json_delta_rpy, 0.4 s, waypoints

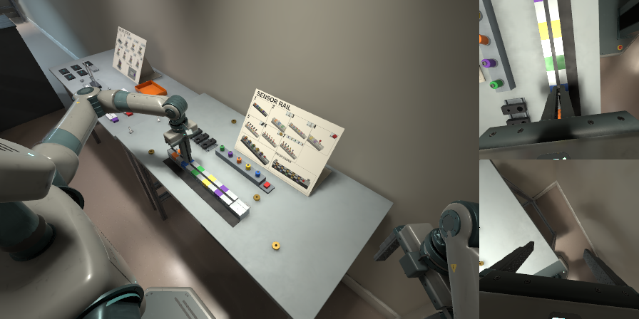R 524 -498 244, 0 0 -100, -65 -76 0, 128. L 526 304 70, 0 -1 -100, -100 0 0, 6. Base. Camera 174 -387 814, 48 51 -71, 71 -70 -1

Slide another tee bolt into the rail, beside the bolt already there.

{"right": {"position": {"x": 0.3, "y": -0.4, "z": -0.4}}, "left": {"position": {"x": 0.0, "y": 2.8, "z": 2.7}, "rotation": {"roll": 0.3, "pitch": 0.1, "yaw": 0.0}, "grip": 0.00}, "base": {"forward": -0.1, "left": -0.1, "turn_left": 0.0}}
